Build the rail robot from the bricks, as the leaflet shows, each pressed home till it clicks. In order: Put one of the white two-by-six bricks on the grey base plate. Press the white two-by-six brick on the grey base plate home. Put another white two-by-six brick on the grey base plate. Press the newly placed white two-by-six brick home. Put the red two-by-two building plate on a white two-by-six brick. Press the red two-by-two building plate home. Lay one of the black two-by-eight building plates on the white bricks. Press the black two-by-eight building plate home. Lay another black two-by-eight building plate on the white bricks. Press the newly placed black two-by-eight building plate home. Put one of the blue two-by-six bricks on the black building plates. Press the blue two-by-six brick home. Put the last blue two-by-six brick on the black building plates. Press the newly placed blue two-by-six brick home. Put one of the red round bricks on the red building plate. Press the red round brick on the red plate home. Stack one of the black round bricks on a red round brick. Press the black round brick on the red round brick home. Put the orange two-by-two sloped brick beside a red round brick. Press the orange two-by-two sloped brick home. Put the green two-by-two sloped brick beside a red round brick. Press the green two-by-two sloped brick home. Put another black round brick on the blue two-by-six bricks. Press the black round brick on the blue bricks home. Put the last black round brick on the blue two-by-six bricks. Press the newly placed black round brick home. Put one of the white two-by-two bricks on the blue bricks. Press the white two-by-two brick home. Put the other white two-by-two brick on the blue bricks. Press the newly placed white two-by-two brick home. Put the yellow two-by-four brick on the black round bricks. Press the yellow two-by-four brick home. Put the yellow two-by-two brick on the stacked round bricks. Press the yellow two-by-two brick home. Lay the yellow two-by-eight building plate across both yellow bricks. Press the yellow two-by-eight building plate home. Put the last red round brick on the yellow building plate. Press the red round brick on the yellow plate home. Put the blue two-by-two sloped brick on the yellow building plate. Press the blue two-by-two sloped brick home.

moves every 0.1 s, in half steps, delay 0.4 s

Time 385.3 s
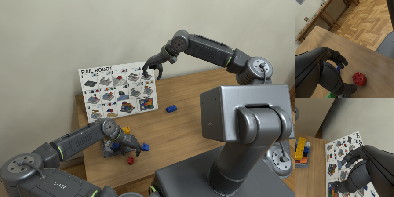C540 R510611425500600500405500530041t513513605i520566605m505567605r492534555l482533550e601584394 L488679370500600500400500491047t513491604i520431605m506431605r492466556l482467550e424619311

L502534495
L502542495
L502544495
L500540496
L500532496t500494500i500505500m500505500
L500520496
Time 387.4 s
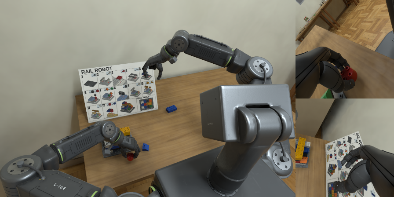C540 R510611425500600500405500530041t513513605i520566605m505567605r492534555l482533550e601583394 L488680369500600501400500490025t513480604i520442605m505443605r492467554l482467548e423619310

hold
L500496500500496500500t502474491r500500498l500500498
L494484505500486500500
L485468510501470497500
L473448518503452496500m500514495r500499498l500499499
L463434523503436496500
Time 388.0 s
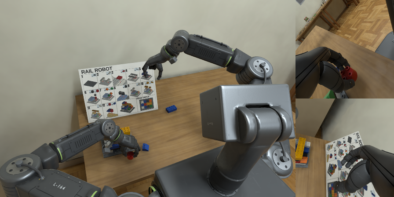C540 R510611425500600500405500530041t513513605i520566605m505567605r492534555l482533550e601583394 L488679369500600500400500490024t513480604i521443605m505443605r492467550l482467545e423619310

L456420529502426495500
L457416531502422495500e491460455
L457422531502422495500
L460434531503422496500i497514496r499499499l500499499
L463454532501422497500
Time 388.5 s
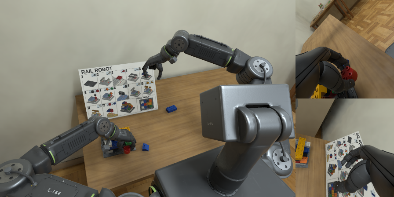C540 R510611425500600499405500530041t513513605i520566605m505567605r492534555l482533550e601583394 L482669373502600502410502457024t513480604i521443605m505443606r492466548l482466544e421615302

L469470536499422498500
L472486539497422499500
L477498539497422499500
L478508540498422501500e509488540
L479512542496422502500e513488552
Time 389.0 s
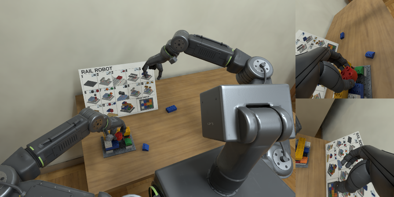C540 R510611425500600500405500530041t513513605i520566605m505567605r492534555l482533550e601583394 L473656380503600503447504415024t513480604i520443605m505443606r491465547l482465543e420608296

L480512541496422502500e517488561
L481514539496426502500
L486520530498442501500
L491530518498460501500
L497532508
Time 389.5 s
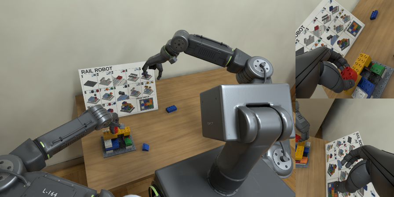C540 R510611425500600500405500530041t513513605i520566605m505567605r492534555l482533550e601583394 L468657388502600502501502400024t513480604i520443605m505443606r491465547l482465543e422606304

L499528503499490503500
hold
hold
hold
L501500497
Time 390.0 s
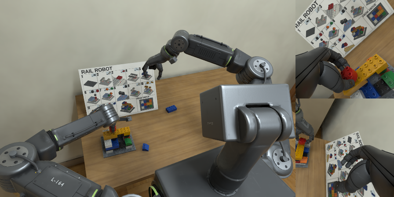C540 R510611425500600500405500530041t513513605i520566605m505567605r492534555l482533550e601583394 L466663393501600501529500404024t513480604i520443605m505443606r491465547l482465543e424607311

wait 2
L502502499500504500500
L504506498500506500500
L504508498
L504506498
L502504499
L500502500
